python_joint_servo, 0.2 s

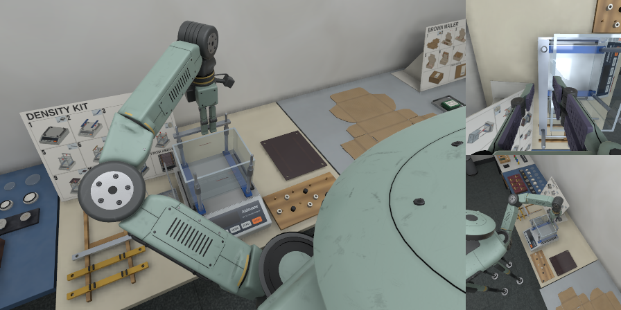R joints -40 116 71 94 62 105 42, 679 -111 1056, 0 0 -100, -97 24 0, 30. Torso joints 606. Base. Camera 207 156 1542, 51 -40 -76, -60 -80 1
arm.servo_j([-0.694, 2.022, 1.240, 1.641, 1.080, 1.834, 0.725])
arm.gripper.move(0.030)
torso.move(0.606)
base.move(0.000, 0.000, 0.000)

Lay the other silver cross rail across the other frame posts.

arm.servo_j([-0.690, 2.036, 1.230, 1.619, 1.069, 1.850, 0.731])
